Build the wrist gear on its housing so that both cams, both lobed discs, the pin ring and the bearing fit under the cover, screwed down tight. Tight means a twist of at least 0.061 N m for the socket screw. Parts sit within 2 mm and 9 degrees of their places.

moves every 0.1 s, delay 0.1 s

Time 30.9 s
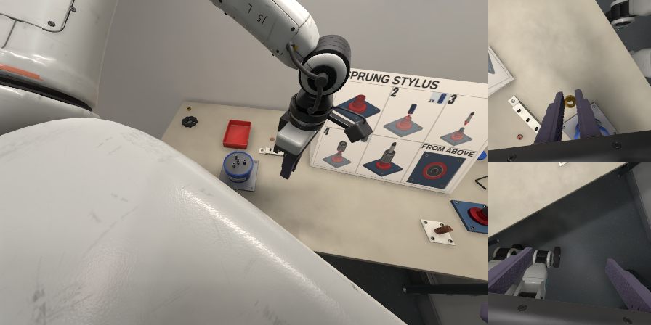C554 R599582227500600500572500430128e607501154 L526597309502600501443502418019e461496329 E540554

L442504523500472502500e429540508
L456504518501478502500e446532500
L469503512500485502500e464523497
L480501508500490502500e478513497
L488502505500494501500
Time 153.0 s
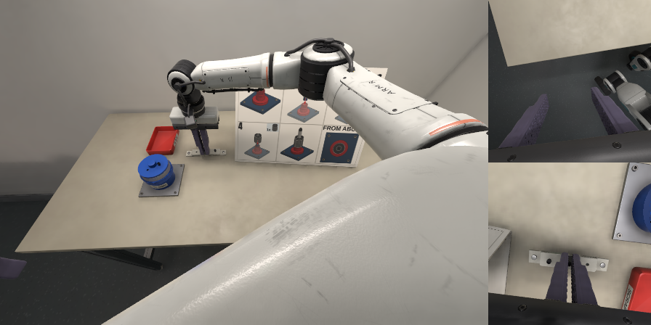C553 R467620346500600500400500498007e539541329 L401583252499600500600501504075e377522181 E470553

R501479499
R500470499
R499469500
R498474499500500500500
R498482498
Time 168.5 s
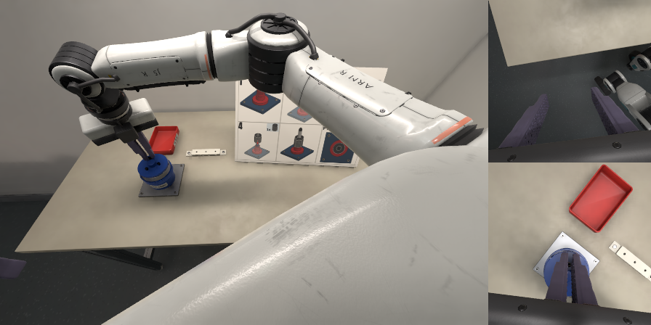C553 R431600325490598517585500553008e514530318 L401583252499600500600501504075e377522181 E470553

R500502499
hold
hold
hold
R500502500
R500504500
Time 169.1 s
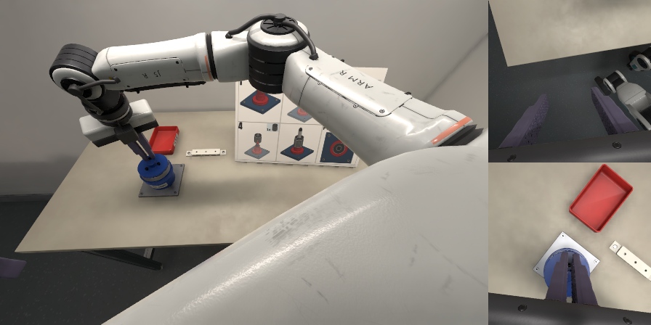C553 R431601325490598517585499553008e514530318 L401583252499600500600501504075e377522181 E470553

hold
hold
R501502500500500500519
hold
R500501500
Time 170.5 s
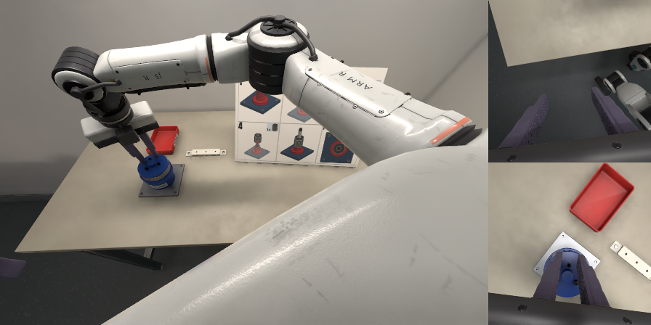C553 R432601325490598517585499553026e514531318 L401583252499600500600501504075e377522181 E470553

R511476499500502500500
R530473495499505501500
R547474493497508502500
R559477493497511501500
R564478491497512501500e557484516
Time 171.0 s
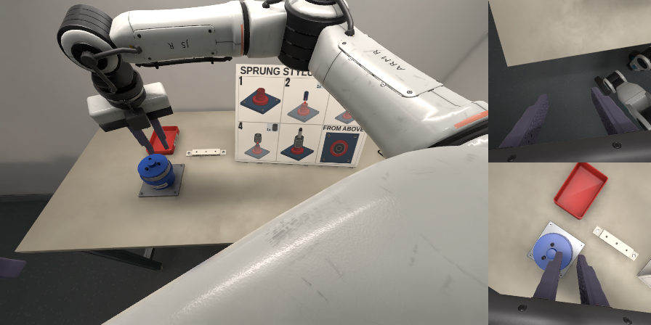C553 R447588323489598516589503545026e526524324 L401583252499600500600501504075e377522181 E470553

R566478488496512500500
R566478489496512500500
R565479493496513500500
R566482497496513500500
R568487499496513500500
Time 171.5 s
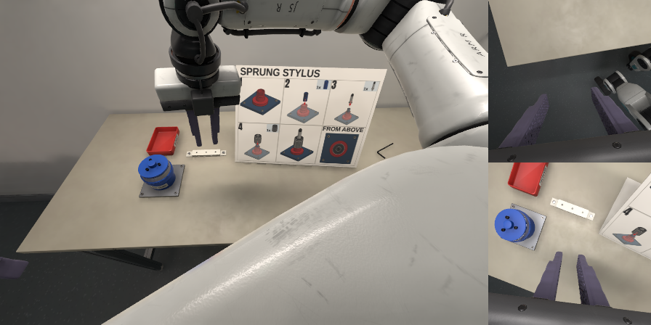C553 R482577319489598514597507523026e559518329 L401584252499600500600501504075e377523181 E470553

R569493502496514500500
R568497506496515500500e566509477
R567499509496515500500e564512471
R568501510496515499500e561517465
R568502511496515499500e556519460
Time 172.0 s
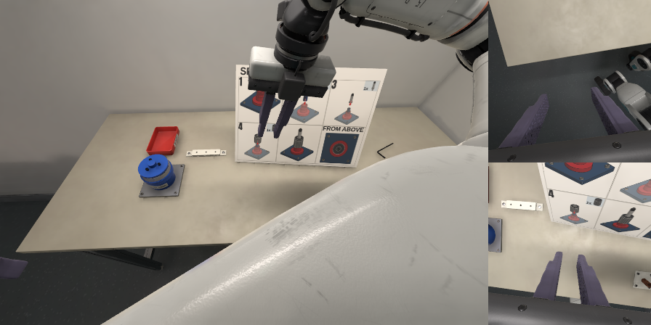C554 R516574322490599511599510498026e596523319 L401584252499600500600501504075e377523181 E470553

R565500511496515500500
R565499510496515500500
R568500510496515499500
R570501511496515499500
R570502512496516499500e521519459
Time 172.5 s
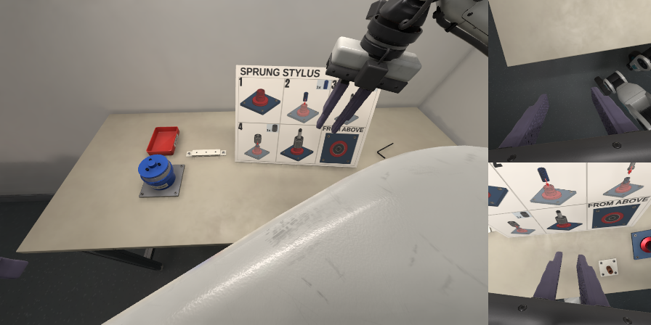C553 R556574328491599506594510467026e622534295 L401584252499600500600501504075e377523181 E470553

R569504513497516499500
R568505514497515499500e512505468
R567510515497515499500e510491470
R565516519497515498500e508483476
R561524523497515498500e503485488 Le500499500
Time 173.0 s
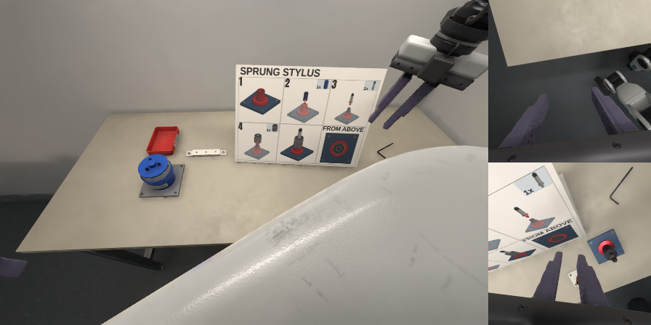C553 R589576335492600502582508443026e631538274 L401583252499600500600501504075e377523181 E470553

R554534526498514498500e500492499
R550539529498514498500e498498509
R548539531498513498500e495499518
R546539531498513498500e493500524
R544538530499512498500
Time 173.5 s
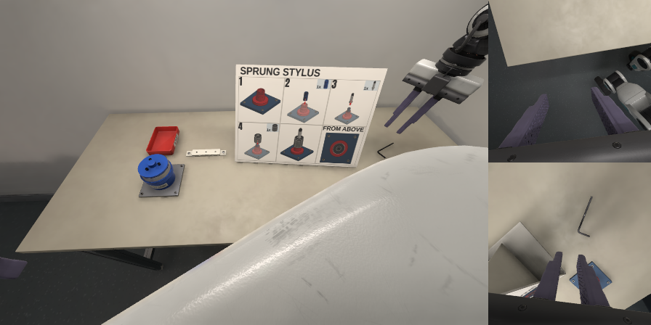C553 R620596351493600497563502422026e631534276 L401583252499600500600501504075e377522181 E470553

R537533526500510498500
R529526518500508498500
R520518511500505498500
R513512507500503498500
R507506504
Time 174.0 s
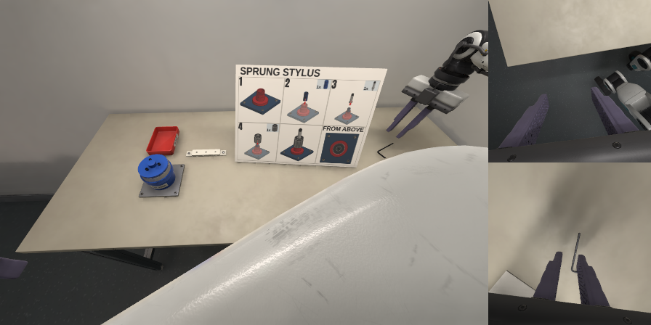C554 R635609360494600496550500414026e625535289 L401584252499600500600501504075e377522181 E470553

R503502502
hold
R500501500500500500500
hold
hold
R500505496500501500500
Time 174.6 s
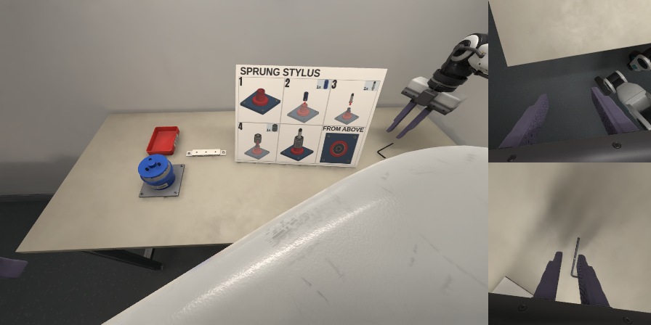C553 R637611362494600496549499413026e625535291 L401584252499600500600501504075e377522181 E470553

R500511492
R500517490500502500500
R500521491
R500520495
R500515499
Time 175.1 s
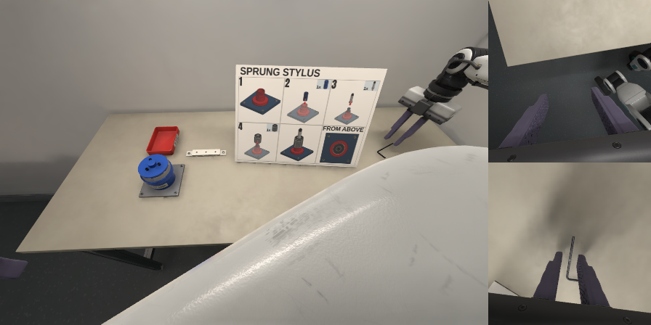C553 R637618358495600496547499412026e626535288 L401584252499600500600501504075e377522181 E470553

R500510501
R500506501
R500503501
hold
hold
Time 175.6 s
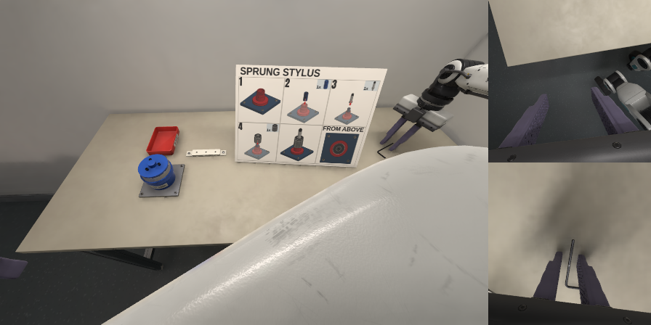C553 R637624358494600496547499412026e625535289 L401584252499600500600501504075e377522181 E470553

hold
R500500500500500500474
hold
hold
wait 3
R500495500
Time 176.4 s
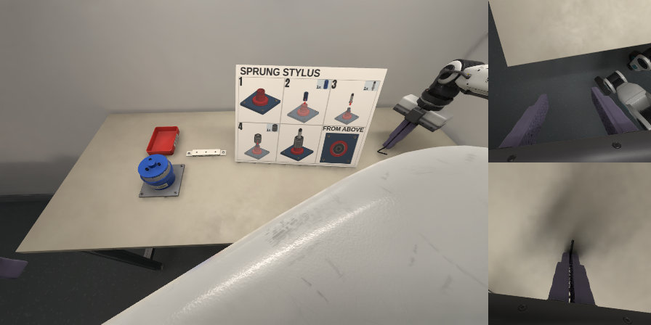C553 R637624358494600496547499412003e625535289 L401584252499600500600501504075e377522181 E470553

R500488500
R499479500
R496471498
R494469497
R494474496
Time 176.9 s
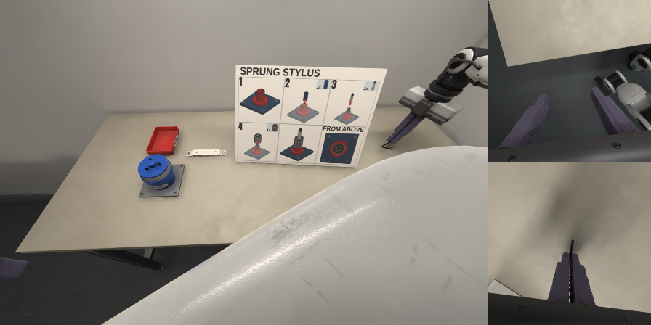C554 R636615357495600496547499412003e627534287 L401584252499600500600501504075e377522181 E470553

R496483497
R498492499
hold
hold
hold
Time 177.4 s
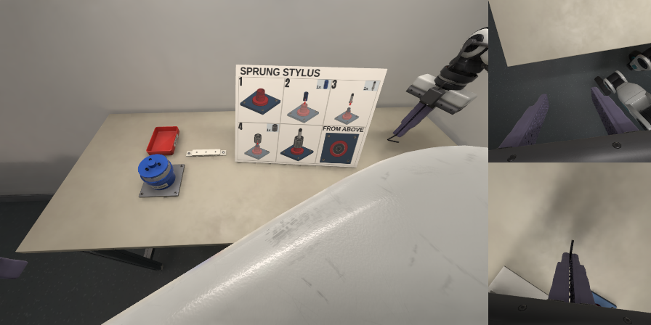C553 R634607356494600496547499412003e628534284 L401584252499600500600501504075e377522181 E470553

R491493497500498501500e502503496 L500500500500500500460
R481484493499495502500e503503493 L500500500500500500460
R470475488498491504500e503501492 L500500500500500500460
R461468485498489505500e503499492
R453463482497487506500e502500494 L500500500500500500470
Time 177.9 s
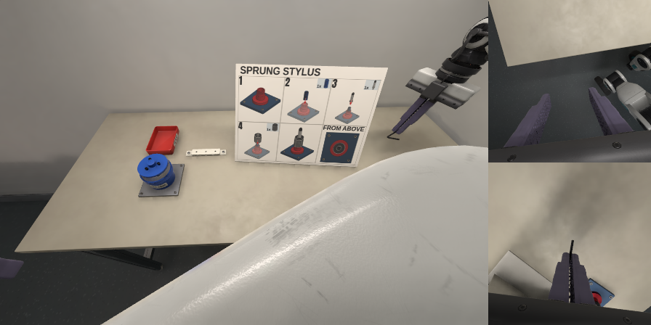C553 R627600353492600495554500416003e629534282 L401583252499600500600501504056e377522181 E470553

R449460480497486507500e501501498
R447461479497486507500
R446463478497486507500
R442468480498485508500
R438475483498484509500 L500500501500501500500
